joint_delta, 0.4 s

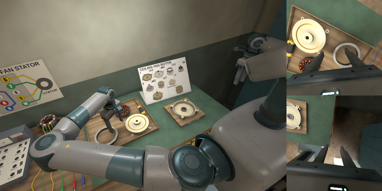R joints 99 85 -79 126 -77 106 -137, 398 -469 223, 0 0 -100, 0 -100 0, 52. L joints 92 59 -95 108 -90 86 -97, 566 355 89, 0 -1 -100, -56 83 0, 90. Torso joints 655. Base. Camera -31 391 775, 72 -29 -63, -43 -90 -8

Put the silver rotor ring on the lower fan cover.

R500499500499500500500500 L478553501433488487438500 B500500500
